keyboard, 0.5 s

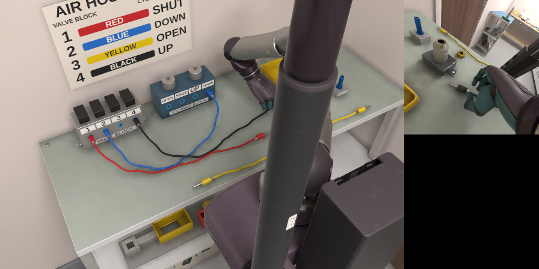R 205 940 990, 18 97 15, 66 0 -75, 10, tips 18 29 106, 18 65 108, 7 43 74, -10 40 66, -21 39 59. Base. Camera 964, -2 74 67, 100 3 0

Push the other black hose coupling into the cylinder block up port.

> d1 f21 w1
